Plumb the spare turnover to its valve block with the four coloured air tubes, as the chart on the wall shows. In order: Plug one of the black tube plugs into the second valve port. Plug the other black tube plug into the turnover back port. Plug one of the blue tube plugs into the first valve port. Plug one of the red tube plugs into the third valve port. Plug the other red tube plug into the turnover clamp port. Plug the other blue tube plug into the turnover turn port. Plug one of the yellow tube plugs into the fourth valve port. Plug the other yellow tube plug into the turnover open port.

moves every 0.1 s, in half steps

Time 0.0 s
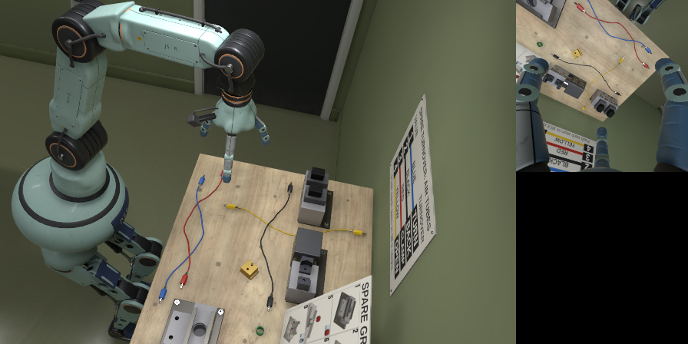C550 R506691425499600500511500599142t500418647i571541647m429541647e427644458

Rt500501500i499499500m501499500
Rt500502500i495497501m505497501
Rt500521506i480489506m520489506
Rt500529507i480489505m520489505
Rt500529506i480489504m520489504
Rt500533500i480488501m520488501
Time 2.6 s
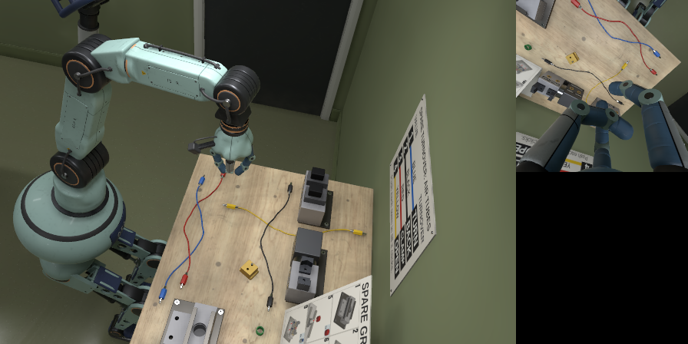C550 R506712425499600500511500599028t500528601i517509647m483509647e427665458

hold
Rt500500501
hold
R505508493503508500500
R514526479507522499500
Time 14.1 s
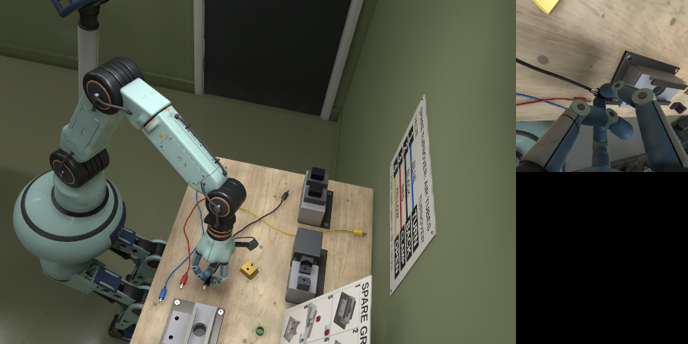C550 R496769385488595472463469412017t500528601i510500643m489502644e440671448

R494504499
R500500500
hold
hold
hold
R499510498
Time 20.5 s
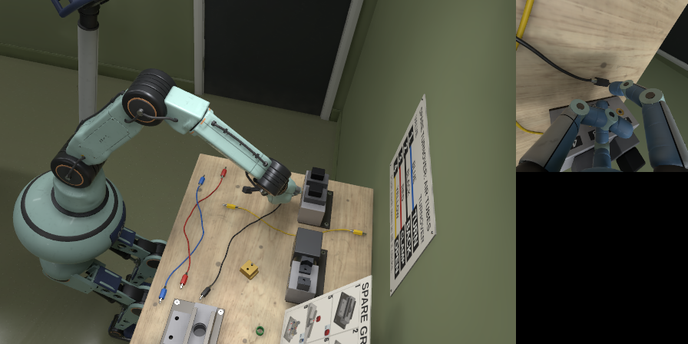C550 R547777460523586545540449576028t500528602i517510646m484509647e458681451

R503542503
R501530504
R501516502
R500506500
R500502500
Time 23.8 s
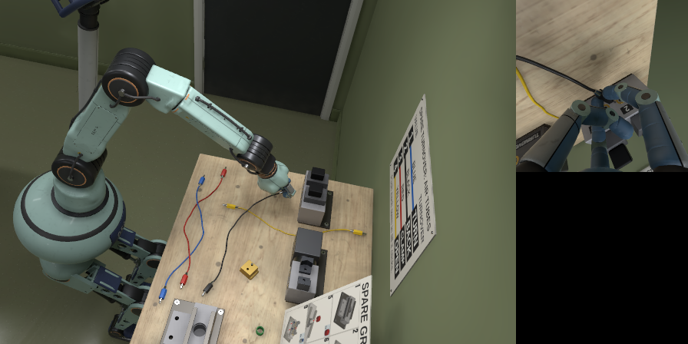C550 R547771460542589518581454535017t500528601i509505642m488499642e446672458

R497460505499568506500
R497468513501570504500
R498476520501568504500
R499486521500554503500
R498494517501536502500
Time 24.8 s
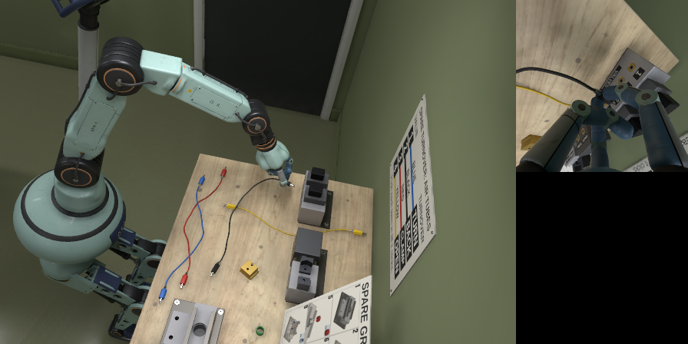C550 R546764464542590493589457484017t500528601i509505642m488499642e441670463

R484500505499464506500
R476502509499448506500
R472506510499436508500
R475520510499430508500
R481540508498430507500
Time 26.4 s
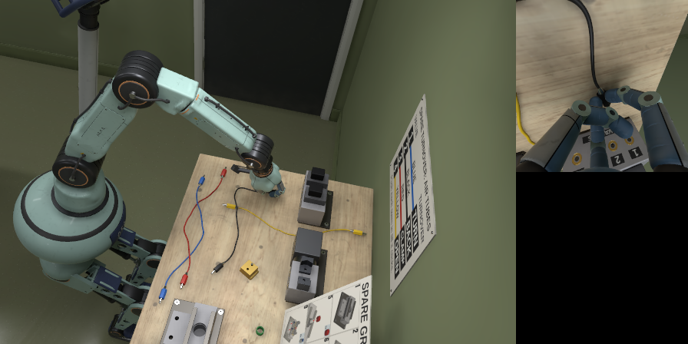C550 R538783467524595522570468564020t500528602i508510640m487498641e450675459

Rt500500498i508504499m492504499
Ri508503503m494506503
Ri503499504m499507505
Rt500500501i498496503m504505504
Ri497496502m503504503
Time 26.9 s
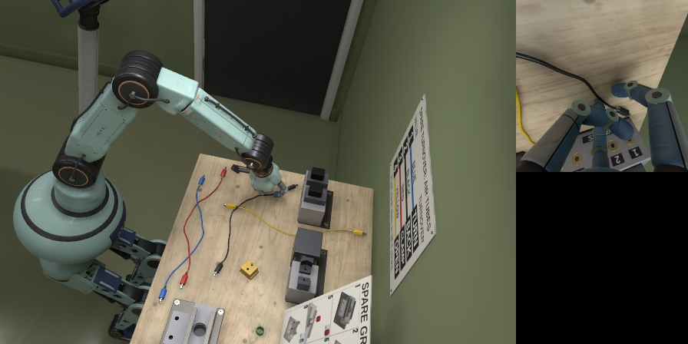C550 R538783467524595522570468564030t500528600i517512643m481507644e450675459

Rt500500502i499498503m502502502
Ri501499503
Rm501501501
hold
hold
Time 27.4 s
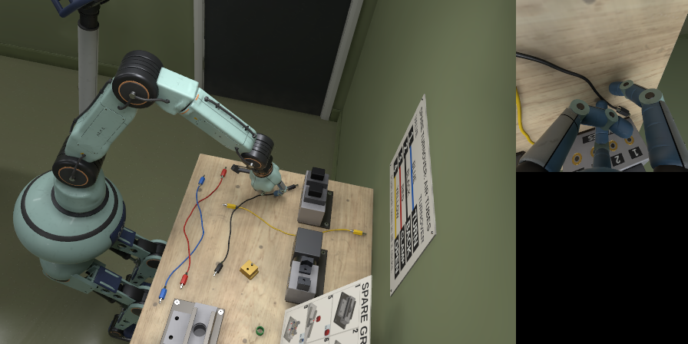C550 R538783467524595522570468564029t500528602i517510647m483509647e450675459

R498476501502502499500
R496452498503508495500
R485444494510528487500
R478450492516544479500
R478464492514540479500
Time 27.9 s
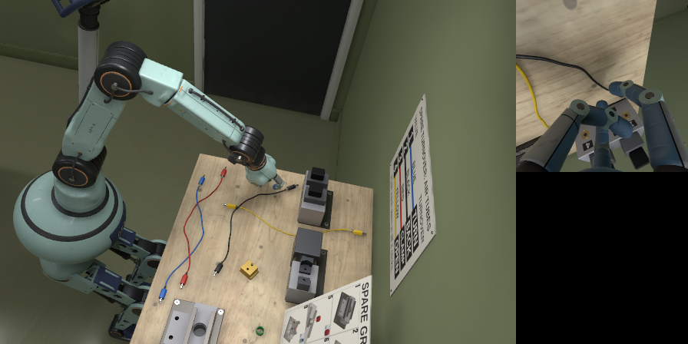C550 R536773467533592523576460552028t500528603i517510647m483510647e439669460

R485480494509528485500
R495492497504514492500
hold
R500500500500500500500
hold
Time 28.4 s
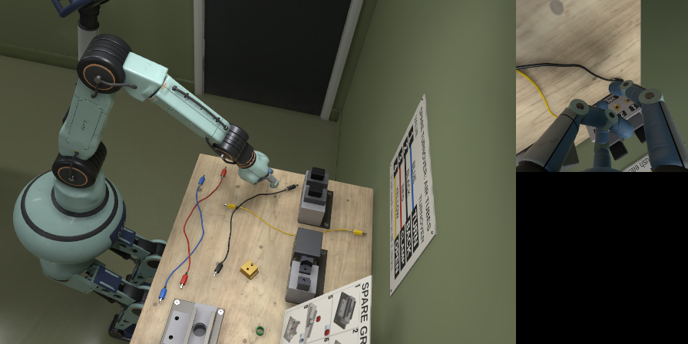C550 R534769466546586521579450535028t500528602i517510647m483510647e433666460

R501502502
R514506504500498500500
R528512509500496500500
R540518514500496500500
R548522515500494500500
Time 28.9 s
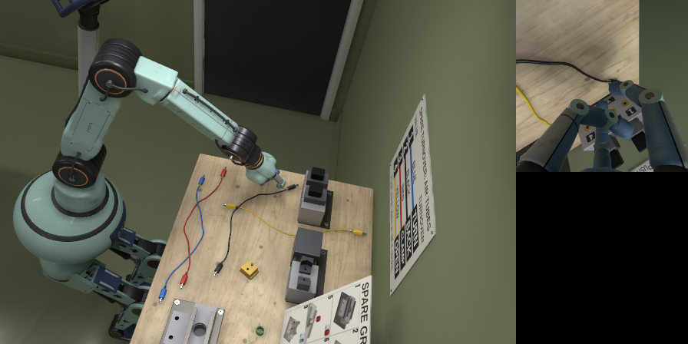C550 R541772468545587522578450538028t500528602i517510647m483510647e439669460

R549524517500494500500
R547530516500494500500
R537540514500496500500
R525546508
R513534503
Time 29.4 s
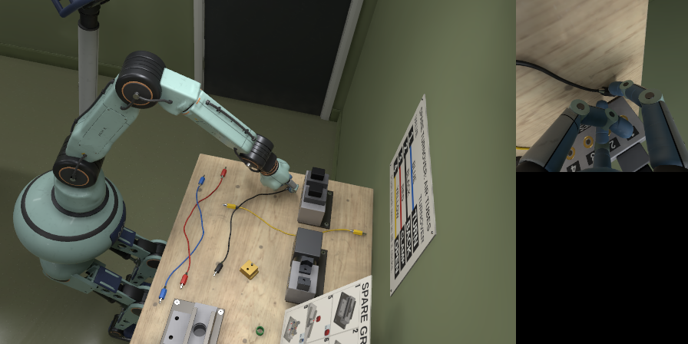C550 R550782471543587523577451541028t500528602i517510647m483510647e452676460

R504522502
hold
R498504501500498500500
hold
hold
R501500502i501498501m501499500
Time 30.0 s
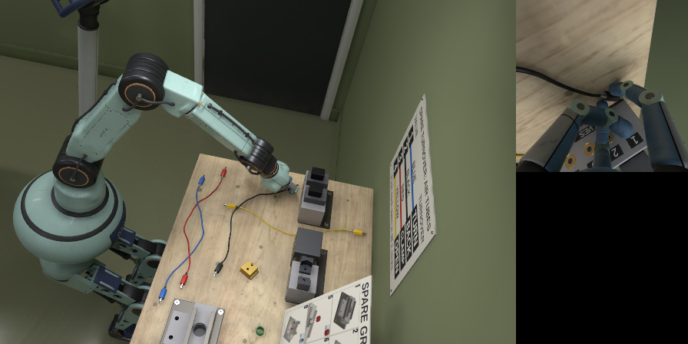C550 R550784471544587524576450541028t500528603i516510646m483510647e453677460

R503496503m501498500
Ri502498501m500499500
hold
Ri500501499m500501500
Ri499501499
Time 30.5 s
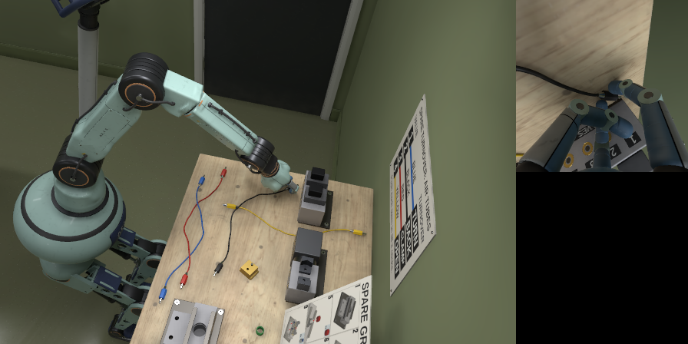C550 R551783472544587524576450541028t500528602i517508647m484509647e453677460

hold
Ri489495498m511494498
Ri483491490m517490490
Ri483491490m516490490
Ri483492489m517491489
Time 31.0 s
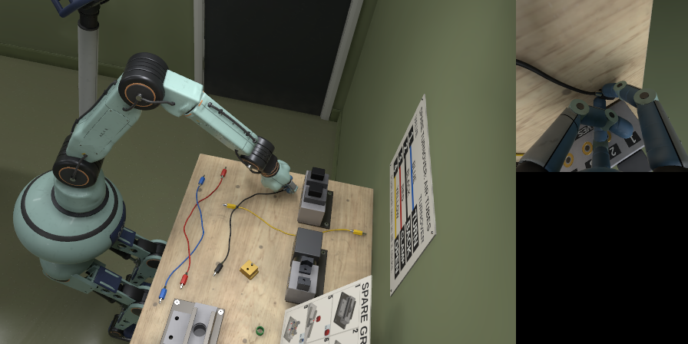C550 R551783472544587524576450541018t500528602i511502643m489502644e453677460

Ri481496489m519496489
Ri480498489m519498489
Rt500500499i480499489
Rt500500498
hold
hold
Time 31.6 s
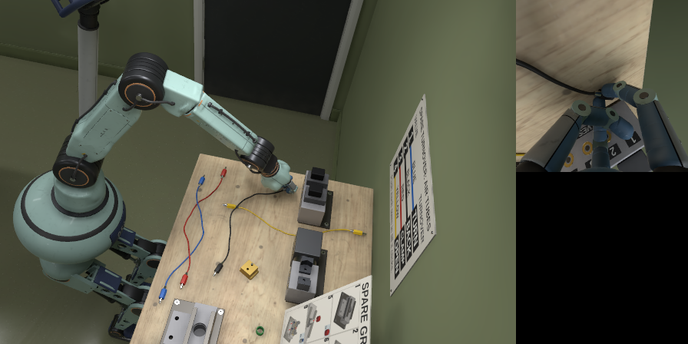C550 R551783472544587524576450541018t500528601i511502643m489502644e453677460

hold
R497480500500516503500
R494458499498532504500
R493440501498544507500
R492432496499554508500
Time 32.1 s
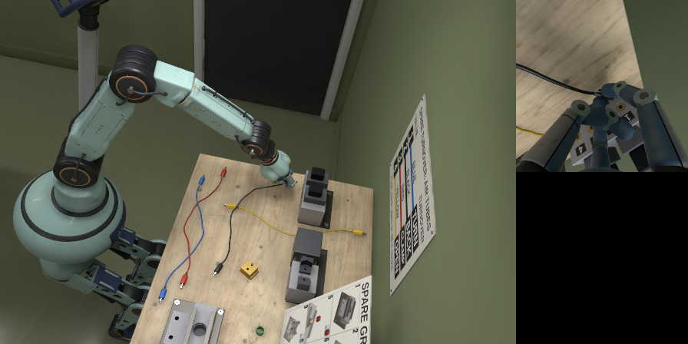C550 R549774471544589512586454521017t500528601i511502643m489502644e448673462

R488436482499560508500
R485450469499560508500
R485470466499550508500
R489486470499534506500
R493496482500518503500
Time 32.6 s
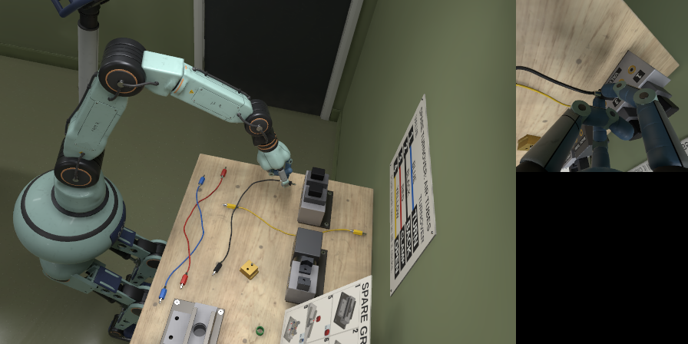C550 R546764463540591493590459483018t500528600i511502643m489502644e442670463

R497498493
hold
hold
R503512503
R506524508500500497500
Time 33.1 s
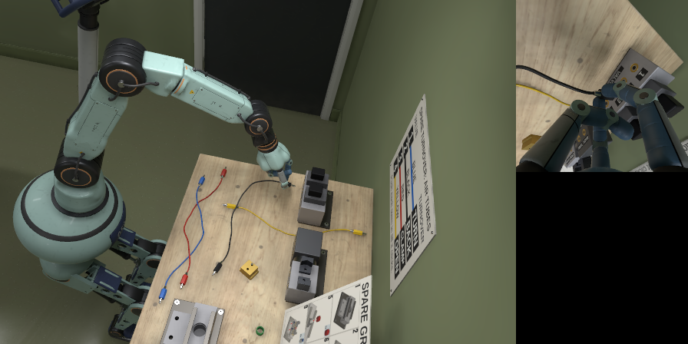C550 R546766463540591492590459482017t500528601i511502643m489502644e442670463

R510530510499500496500
R513530510499500496500
R515526509499500496500
R515522506499500496500
R513518503499500496500
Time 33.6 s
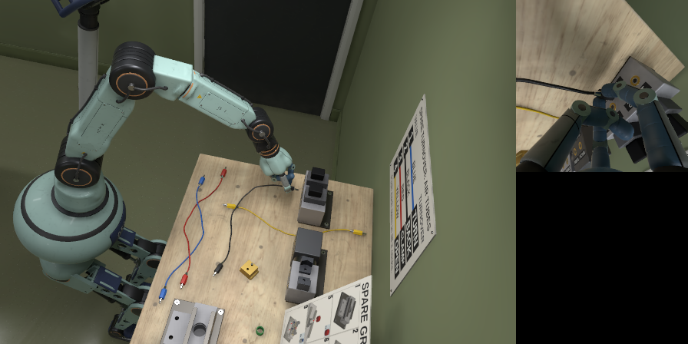C550 R550773465543590491588456483018t500528600i511502643m489502644e447673464

R511510501
R510504500500500497500
R512502498
R512500498
R512500498
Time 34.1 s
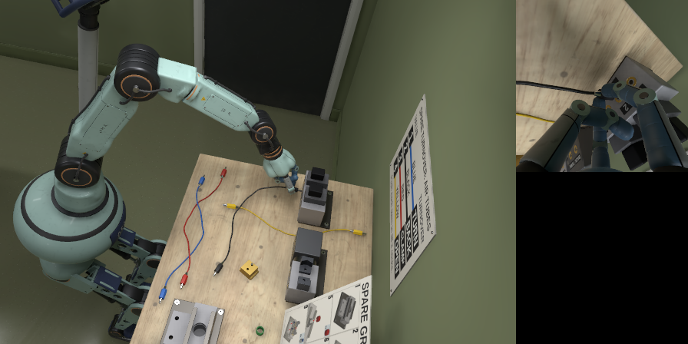C550 R553774465545589491587454483017t500528601i511502643m489502644e449674464

R510500497
R510500497
R509498498
hold
hold
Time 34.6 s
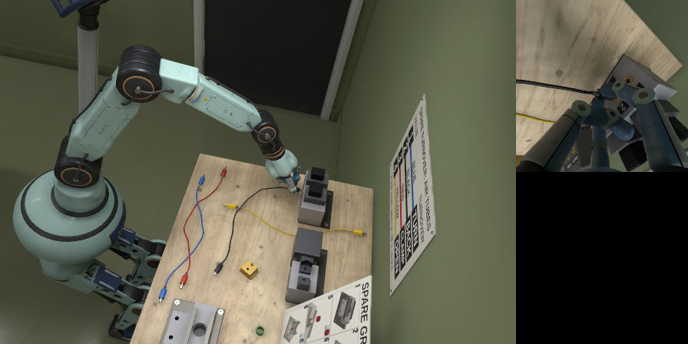C550 R554774465545589491587455483017t500528600i511500643m489500643e450675464

hold
R513500494
R522500492
R528500493
R526500494
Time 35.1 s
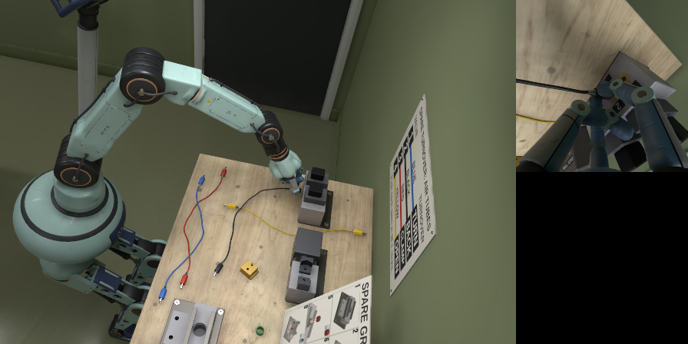C550 R557774464544589491588455483018t500528601i511496641m489496641e453676464

R526500494
R526500494
R523500494
Rt500499499
Rt500498497
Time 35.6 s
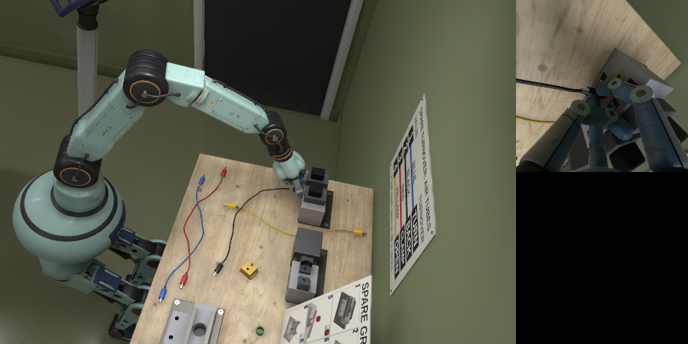C550 R559773464544589491588455483019t500527600i511493640m489493640e455678464

Rt500498497
R512502498t500498497
R503500500t500501501
R494500502t500502503
R491500502t500503505
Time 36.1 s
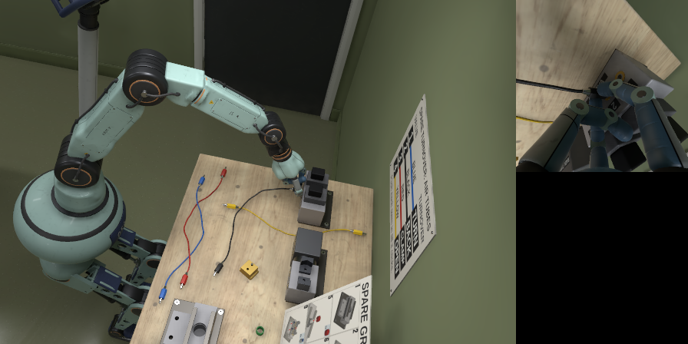C550 R559773464544589491587455483017t500527599i511497642m489497642e454677464

R491500502
hold
hold
hold
Rt500499499i508505499m492505499
hold
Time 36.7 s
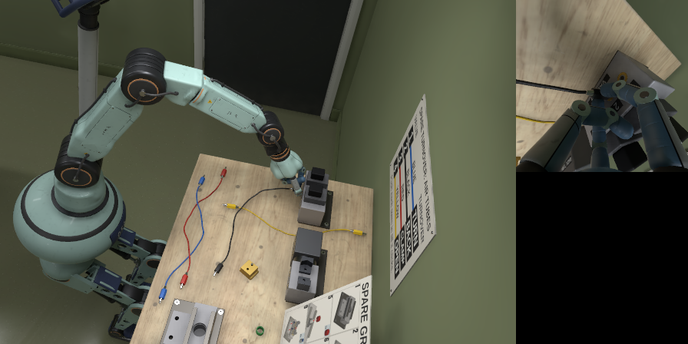C550 R558773464545589491587454483020t500528601i513501641m487502641e453676464

Ri508504499m492504499
Rt500500501i506504502m495504502
Ri499503504m501503504
Rt500501501i494502503m506502503
R500500500i489501501m511500501
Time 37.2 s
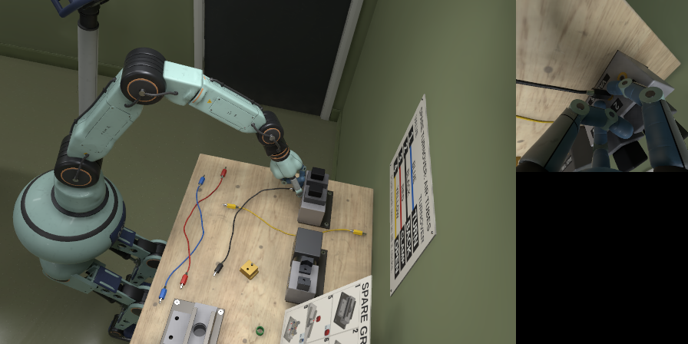C550 R558773464545589491587454483025t500528602i516506645m484506645e453676464

R500500500i488502501m512502501
Ri488501500m511501500
Ri493502501m507502501
Ri496502500m504501500
Ri500502498m501501498
R500504500
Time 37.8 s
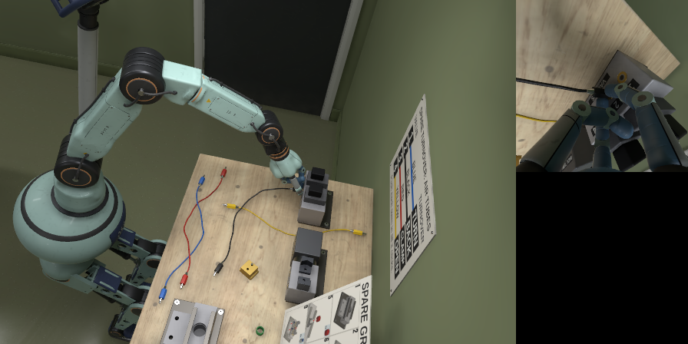C550 R557773464545589491587454483020t500529602i511507647m489507648e452676464

R486504501498502494500
R470504504497500487500i505499499m495499499
R465506505497500487500i506496499m493497498
R471508505500500490500i507495498
R485508504i501499500m499500500
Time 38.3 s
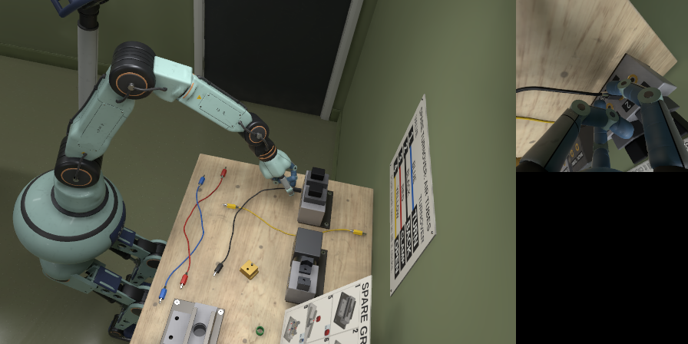C550 R551774465552584489583446483027t500529602i517505645m483505645e446672464

R494504502499500498500i497502501m503502501
Ri496503502m503502502
R500500500500500500500i497502501m503501501
hold
Ri499500500
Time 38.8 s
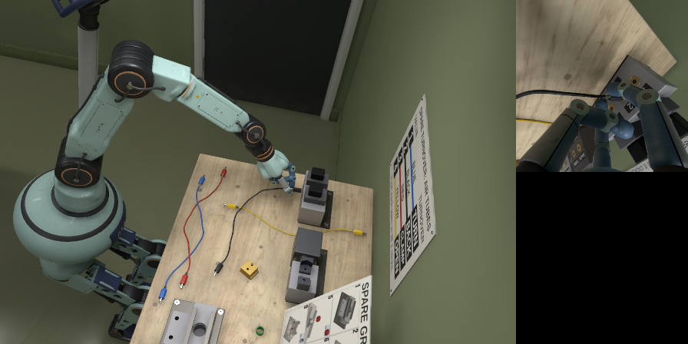C550 R551775465553584489582446483024t500529602i514508646m486508646e446672464

Ri487493495m513493495
hold
Ri489494496
Ri486493493m514493493
hold
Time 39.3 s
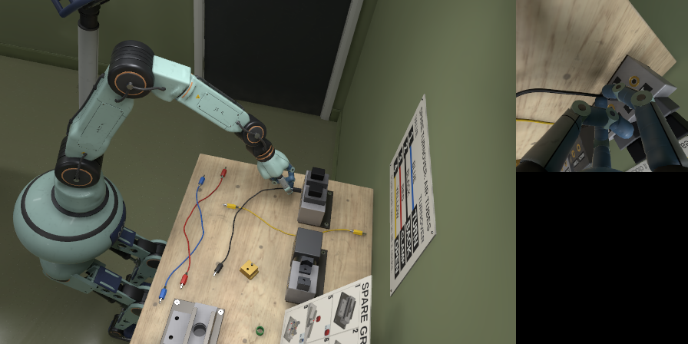C550 R551775465553584489582446483015t500529602i509503646m492503645e446672464

Rt500499499i486495493
Rt500499498
Rm514495492
Ri486496492
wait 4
R512498498
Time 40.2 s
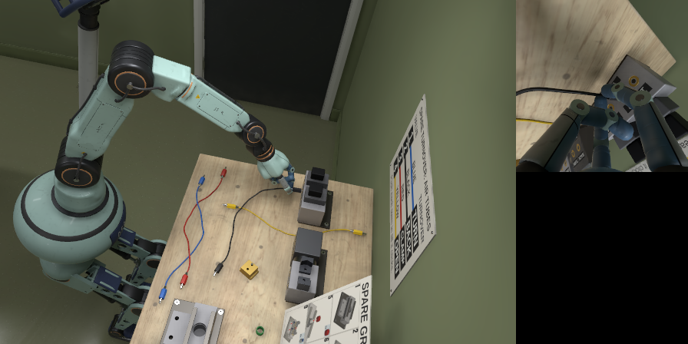C550 R551774465553584489582446483014t500528600i509502646m492503646e446672464

R526494494
R532492495
R532494495t500500499
R529496495i487507496m513506496
R526498494i487509497m513508497
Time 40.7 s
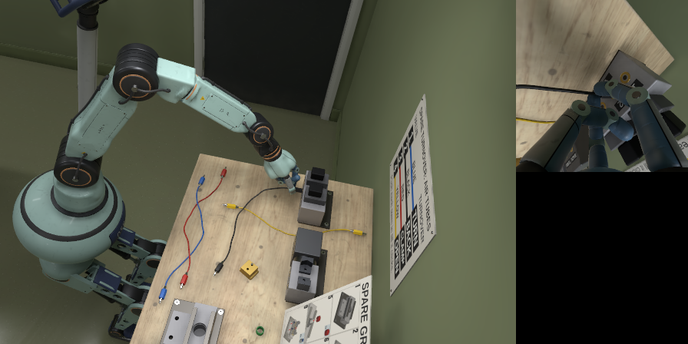C550 R556773464552585489583447483019t500528600i509491641m492491641e449674464

R520498496t500500501i486508496m514507496
R516498497
R504502499t500501502i486509497
R491504502t500501502
R485506504
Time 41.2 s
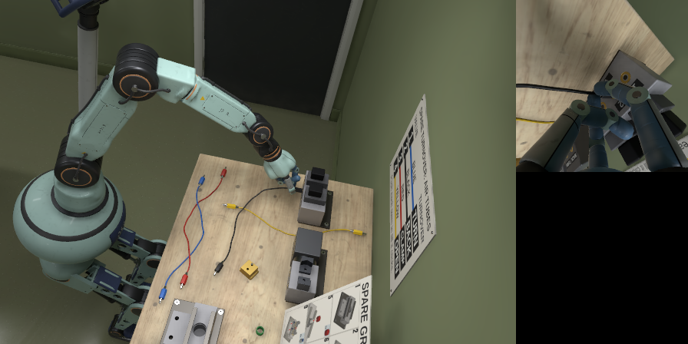C550 R555773464553584489583446483017t500528602i509493642m493493642e448674464

R483506504
hold
R496502501t500499498
Rm514497492
Ri486498492
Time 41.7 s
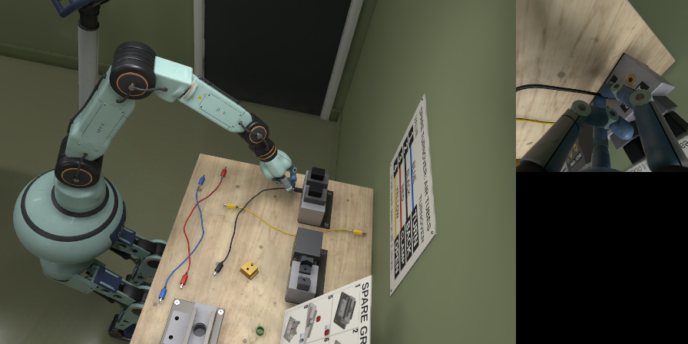C550 R553774465553584489582446483014t500528600i509500645m493501645e447673464

Ri504503499m495504500
Rt500500501i508505499m492505499
Ri508505499m492504499
Rt500501502i509505500m490506501
Ri504505502m494505502
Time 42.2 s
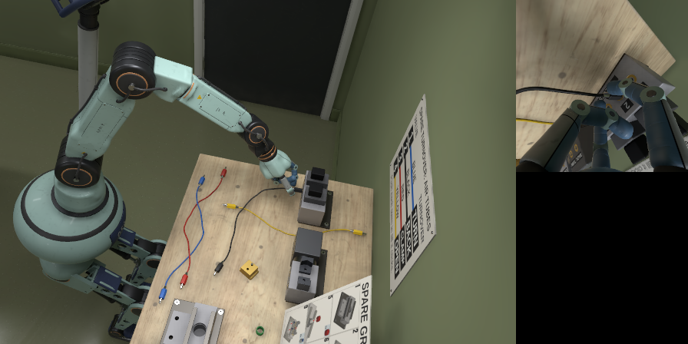C550 R552774465553584489582446483028t500528602i518506644m483507644e447673464

Ri500503503m498504503
Rt500499498i498502502m501502502
Rt500499498
Rm502500500
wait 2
R488476502500504500500t500500501
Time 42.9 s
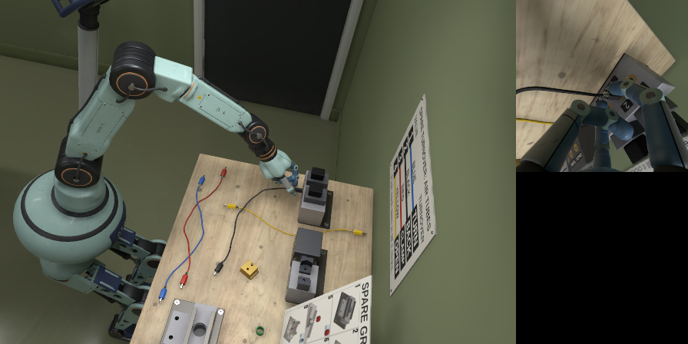C550 R552774465553584489582446483028t500528600i517509646m483510647e447673464

R474454500500514500500
R456446481500532500500t500501502
R445450460501550502500
R441464440503562503500
R442480428501570504500
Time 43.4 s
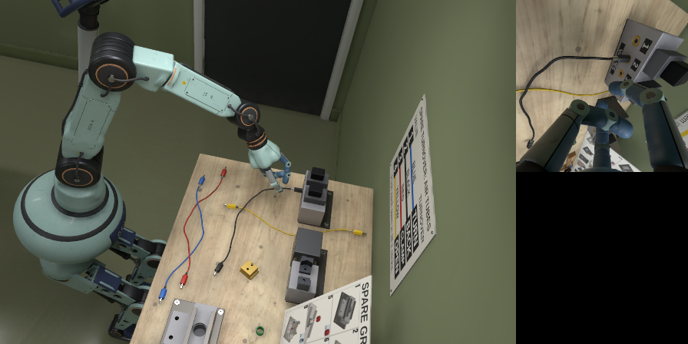C550 R540762457546585473572447456029t500529603i517509646m484510647e435667464

R444492424500572503500
R444498422500572503500
R445500419501572502500
R445502416501572502500
R445504416501572502500
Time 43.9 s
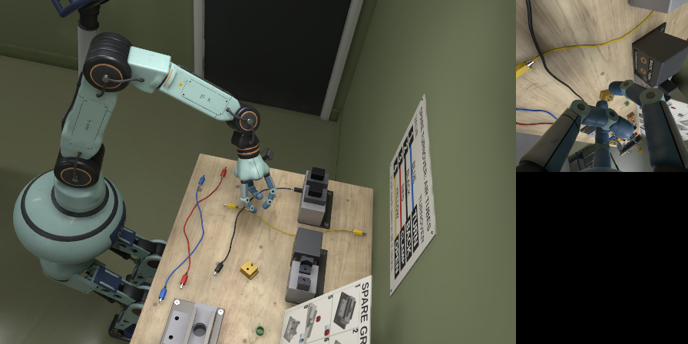C550 R525761435520586452531448420029t500529603i517509646m484510647e435667462

R446506417501570502500
R448506416501570502500
R448508416501572502500
R448518416501572502500
R453526422501564502500
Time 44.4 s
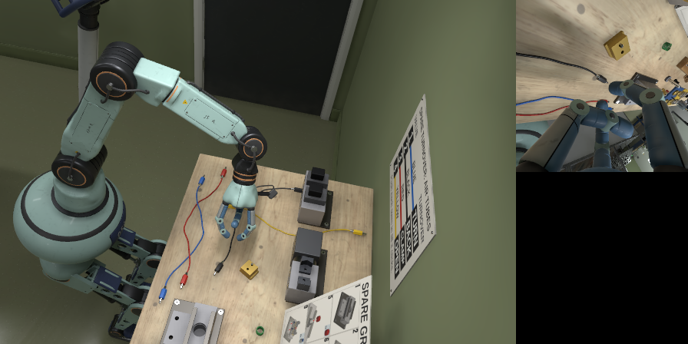C550 R509763413487587452475450417029t500529603i517509646m484510647e441670458

R469532448501544502500
R484534474500522500500
R494522492498508501500
R499508498
hold
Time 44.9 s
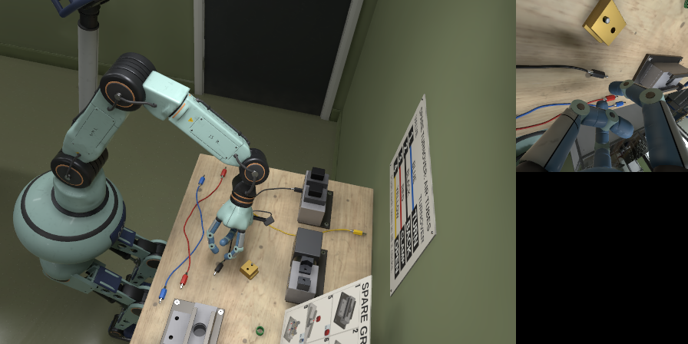C550 R505769406476587456458450424029t500529603i517509646m484510647e446673454

hold
R500512500
R500526500
R499536498500502500500
R497542497
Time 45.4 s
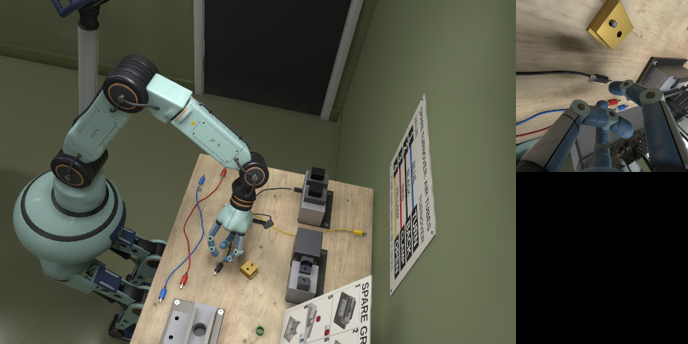C550 R504774406476586456458450424029t500529603i517509646m484510647e448674454

R499546496502502499500
R497544497
R497532497
R499516498
R499508498
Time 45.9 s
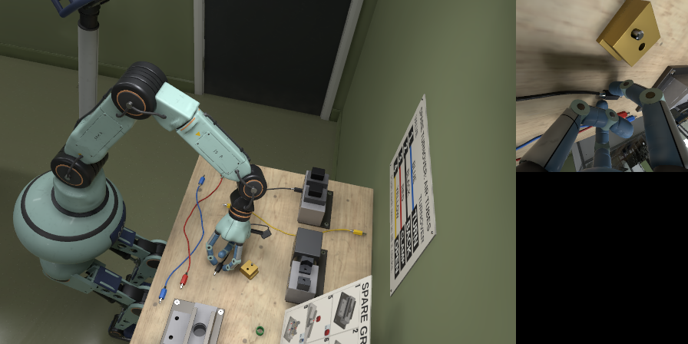C550 R504783405475587457457450425029t500529603i517509646m484510646e452677452

Ri499500501
Ri499501501
Ri498501502m499499501
hold
R500500500m499498501
R500496500i501499500
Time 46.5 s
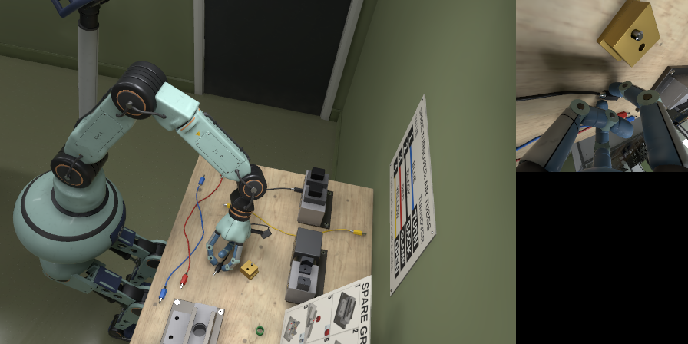C550 R504783405476587457457450424028t500529603i515510648m483509647e452677452

Ri502498499
Ri501499499m501501500
Rm501501499
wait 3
Ri489494498m510494499
Ri483491491m517491491
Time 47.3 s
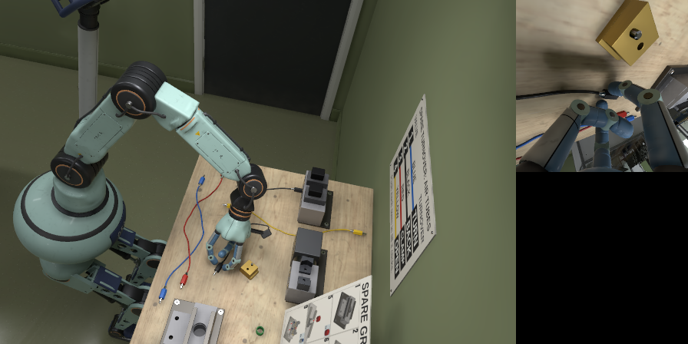C550 R504783405476587457457450424025t500529603i514508647m485508647e452677452

Ri483491490m517491490
Ri483492489m517492489
Ri481495489m519495489
Ri480498489m520498489
Rt500499498
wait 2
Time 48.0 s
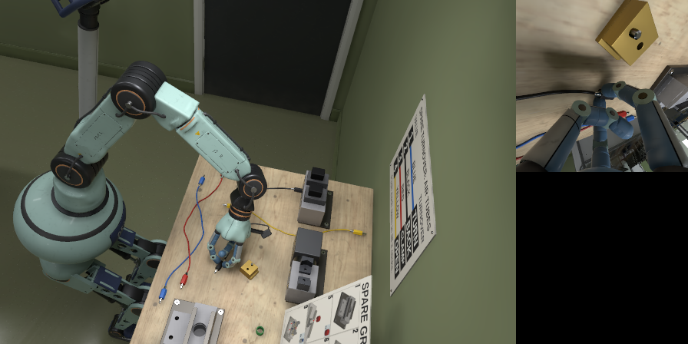C550 R504783405476587457457450424017t500528601i511502644m489502644e452677452

hold
hold
R501476502500490500500
R502450506500478500500
R507430512502464499500
R515426516502450499500
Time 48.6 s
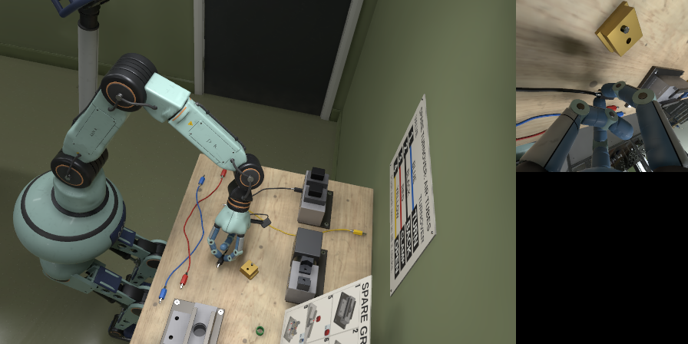C550 R505774406483587454469451418017t500528601i511502644m489502644e445672455

R524442517500440500500
R529464517501434502500
R532480518501434502500
R535486518503432500500
R535490518502432499500
